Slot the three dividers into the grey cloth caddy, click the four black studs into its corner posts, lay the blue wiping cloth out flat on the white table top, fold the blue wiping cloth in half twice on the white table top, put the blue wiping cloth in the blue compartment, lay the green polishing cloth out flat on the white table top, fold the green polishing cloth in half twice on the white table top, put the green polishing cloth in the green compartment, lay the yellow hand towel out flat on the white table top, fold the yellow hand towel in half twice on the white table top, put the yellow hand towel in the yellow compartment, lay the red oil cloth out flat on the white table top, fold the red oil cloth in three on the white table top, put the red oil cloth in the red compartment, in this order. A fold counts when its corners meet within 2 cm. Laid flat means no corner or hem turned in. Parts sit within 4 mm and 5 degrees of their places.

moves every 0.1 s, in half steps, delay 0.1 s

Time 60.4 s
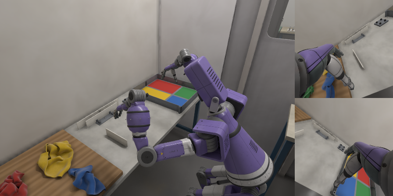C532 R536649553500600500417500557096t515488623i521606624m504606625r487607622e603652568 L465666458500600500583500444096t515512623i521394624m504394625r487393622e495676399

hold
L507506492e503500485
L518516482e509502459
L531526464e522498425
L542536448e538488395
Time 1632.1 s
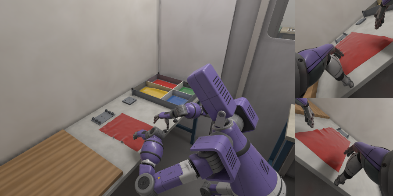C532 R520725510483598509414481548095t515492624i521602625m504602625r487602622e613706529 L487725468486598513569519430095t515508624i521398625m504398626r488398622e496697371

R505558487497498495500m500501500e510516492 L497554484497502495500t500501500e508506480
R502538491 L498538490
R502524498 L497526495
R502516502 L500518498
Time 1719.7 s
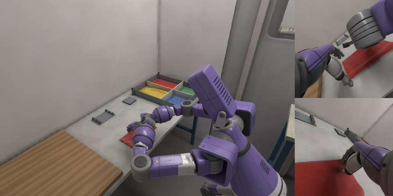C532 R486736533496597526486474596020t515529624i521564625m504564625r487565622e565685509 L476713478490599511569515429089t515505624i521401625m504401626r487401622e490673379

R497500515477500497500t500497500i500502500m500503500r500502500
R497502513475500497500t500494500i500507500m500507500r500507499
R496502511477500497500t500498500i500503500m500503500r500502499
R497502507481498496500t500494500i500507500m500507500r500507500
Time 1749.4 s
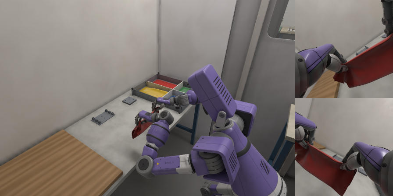C532 R507691514441581499425446537000t513538626i517553626m504552626r487547621e621671540 L483691480451585520572553454000t515461625i524448626m503450625r487453622e496695397

hold
hold
hold
hold
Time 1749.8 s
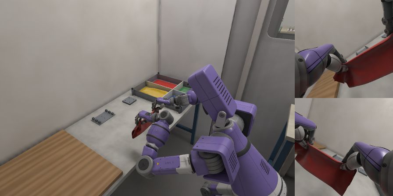C532 R507691514441581499425446537000t513538626i517553626m504552626r487547621e621671540 L483691480451585520572553454000t515461625i524448626m503450625r487453622e496695397

hold
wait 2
R498500500 L498498498
R492496493500506498500 L487494497500504500500
R486494485500510498500 L476490493500510500500
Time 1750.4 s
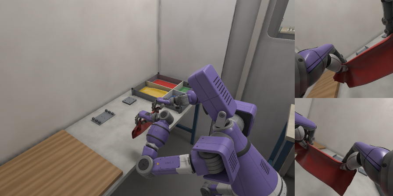C532 R507691514441581499425446537000t513538626i517553626m504552626r487547621e621671540 L482691480451585520572553454000t515461625i524448626m503450625r487453622e496695397

R477488472500516500500 L458486487500516500500
R471486463500520500500 L446484486500520500500
R467482462500522500500e420490483 L439484485500522500500e491480434
R465482465500522500500 L439484485500524500500
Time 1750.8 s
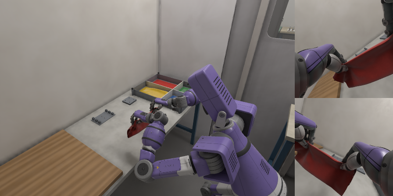C532 R503689509442581505429446546000t513538626i517553626m504552626r487547621e610671539 L475688479453585524567552447000t515461625i524448626m503450625r487453622e494694388

R465482463502522500500 L441482482502524500500
R465484461502522500500 L442484480502522500500
R464486459500522500500e415484458 L444488480500522500500
R462490457500524500500 L445492482500524500500
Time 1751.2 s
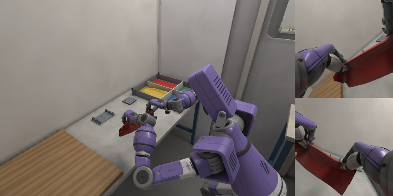C532 R495685502444581515437446556000t513538626i517553626m504552626r487547621e592669533 L462685476458585532557552437000t515461625i524448626m503450625r487453622e493689376

R461494453500522500500 L445496482502524500500
R462494449500522500500 L444496480502522502500
R462496451502522500500e426488433 L444498478502522502500
R462496451502522500500 L445496475500522500500e502478479
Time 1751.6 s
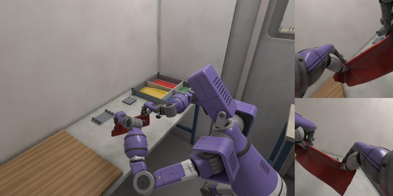C532 R487683492447582524448447567000t513538626i517553626m504552626r487547621e574667521 L451684472464585538545552428000t515461625i524448626m503450625r487453622e494687369

R462496451500522500500 L446496477500522500500
R467496454500520500500 L450496478502522500500
R473500463500518500500e459486437 L459498482502518500500
R479498472500514502500e473474451 L468496487500512502500
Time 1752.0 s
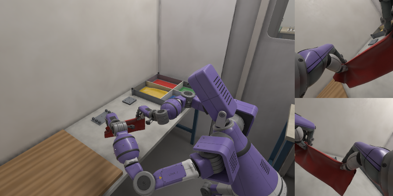C532 R479682482452582532459447574000t513538626i517553626m504552626r487547621e561664505 L440683467471585544533552421000t515461625i524448626m503450625r487453622e494683367

R489498486 L482498494500506502500
R497498497 L493498497500502500500
hold
L500500500
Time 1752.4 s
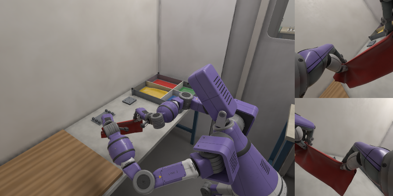C532 R476682478454581536465446576000t513538626i517553626m504552626r487547621e557661498 L436682466474584546528553420000t515461625i524448626m503450625r487453622e493682368

hold
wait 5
B502499498
B506495494
B511491490
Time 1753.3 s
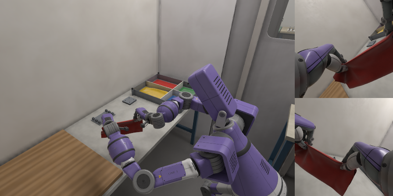C532 R476682478454581536465446576000t513538626i517553626m504552626r487547621e557661498 L436682467474584547527553420000t515461625i524448626m503450625r487453622e493682369

B516487485
B521483480
B525480475
B528477472
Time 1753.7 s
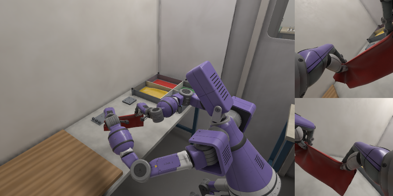C532 R477682495456581538469446578000t513538626i517553626m504552626r487547621e559661509 L436682486476584548523553418000t515461625i524448626m503450625r487453622e489682382

B532473468
B536470465
B539467462
B542465458
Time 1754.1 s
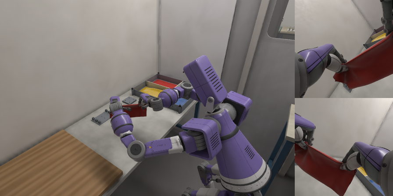C532 R482682527460581542477446581000t513538626i517553626m504552626r487547621e565661531 L441682521481584550515553416000t515461625i524448626m503450625r487453622e483682411

B543463456
B544462456
B546460454
B546461454
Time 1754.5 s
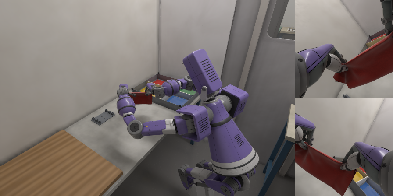C532 R494682568466581547488446583000t513538626i517553626m504552626r487547621e576661561 L453682569488585552504553415000t516461625i524448626m503450625r487453622e480682453

B547460453
B547460452
B547460453
B545462455
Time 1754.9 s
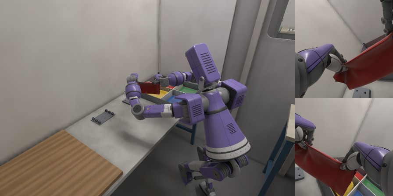C532 R513682611473581552500446584000t513538626i517553626m504552626r487547621e593661591 L472682617496585553491553415000t516461625i524448626m503450625r487453622e482682499

B543463457
B542464458
B539467461
B535471465
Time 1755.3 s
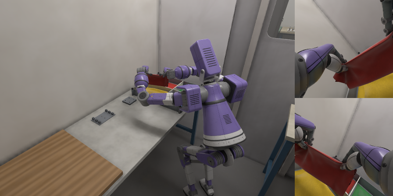C532 R536682646480581555511446584000t513538626i517553626m504552626r487547621e613661617 L495682658502585553480553417000t516461625i524448626m503450625r487453622e490682540

B532473468
B529476471
B525480476
B521483480
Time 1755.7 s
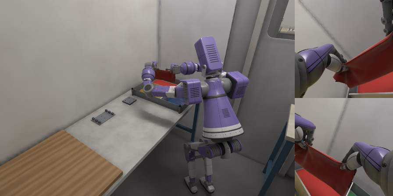C532 R554682670485581556519446582000t513538626i517553626m504552626r487547621e629661634 L515682685507585553473553419000t516461625i524448626m503450625r487453622e500682570

B516487485
B511492489
B506496494
hold
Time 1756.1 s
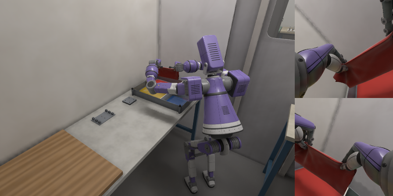C532 R564682680487581557522446581000t513538626i517553626m504552626r487547621e638661643 L525682697510585552469553421000t516461625i524448626m503450625r487453622e506682584

hold
hold
hold
hold
